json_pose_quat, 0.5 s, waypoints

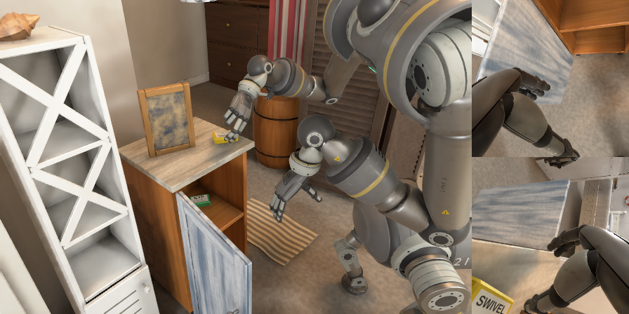R 621 -183 685, 63 -4 -78, -5 100 -9, 70, tips 13 -2 104, 20 81 105, 5 81 105, -8 34 55, -17 33 50. L 461 70 609, -40 0 -92, -92 0 40, 81, tips 13 10 103, 18 -89 104, 3 -89 105, -11 -90 102, -24 -88 86. Camera 609 661 1115, -1 -85 -53, -100 2 -2
{"right": {"position": [0.621, -0.183, 0.685], "rotation": [0.331, -0.038, 0.942, -0.032], "gripper": 0.070, "thumb": [0.013, -0.002, 0.104], "index": [0.020, 0.081, 0.105], "middle": [0.005, 0.081, 0.105], "ring": [-0.008, 0.034, 0.055], "little": [-0.017, 0.033, 0.050]}, "left": {"position": [0.461, 0.070, 0.609], "rotation": [0.147, 0.692, -0.692, -0.144], "gripper": 0.081, "thumb": [0.013, 0.010, 0.103], "index": [0.018, -0.089, 0.104], "middle": [0.003, -0.089, 0.105], "ring": [-0.011, -0.090, 0.102], "little": [-0.024, -0.088, 0.086]}}

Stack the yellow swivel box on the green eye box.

{"right": {"position": [0.609, -0.251, 0.685], "rotation": [0.401, -0.106, 0.909, 0.044], "thumb": [0.013, -0.003, 0.105], "middle": [0.005, 0.080, 0.106], "ring": [-0.008, 0.034, 0.056]}, "left": {"position": [0.461, 0.070, 0.610], "rotation": [0.141, 0.692, -0.693, -0.143]}}
